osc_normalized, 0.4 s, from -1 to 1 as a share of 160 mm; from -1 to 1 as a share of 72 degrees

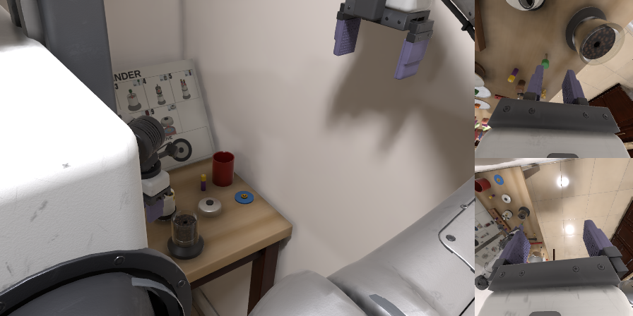R 526 39 508, 0 0 -100, 0 -100 0, 94. L 303 348 115, 0 0 -100, 27 -96 0, 35. Base. Camera 29 -279 692, 53 65 -55, 79 -61 5

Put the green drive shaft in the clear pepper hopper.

[0.000, 0.000, 0.000, 0.000, 0.000, 0.000, -1.00, -0.083, 0.066, -0.207, 0.000, 0.000, 0.000, 0.33, 0.000, 0.000, 0.000]
